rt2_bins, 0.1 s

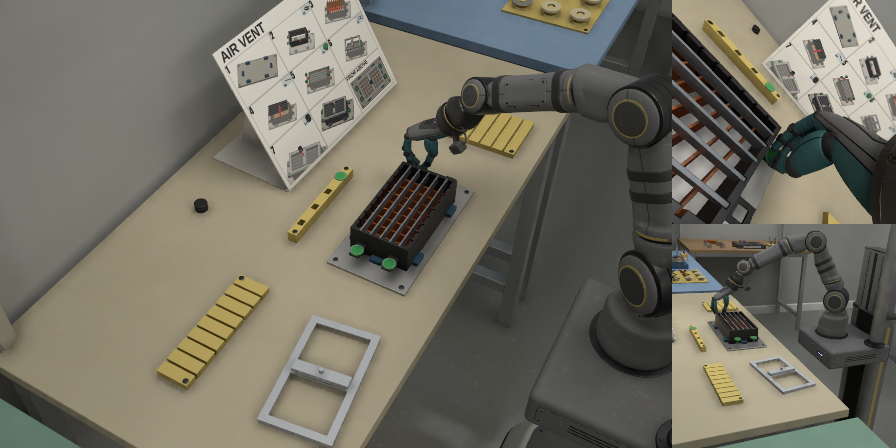R 535 -147 910, -1 0 -100, 100 0 -1, 6, tips 13 29 104, 20 48 106, 5 49 105. Base. Camera 75 924 1922, 36 -60 -71, -86 -50 -2

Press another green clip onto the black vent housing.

0 128 128 127 128 128 128 255 128 132 127 128 125 128 128 125 128 128 128 128
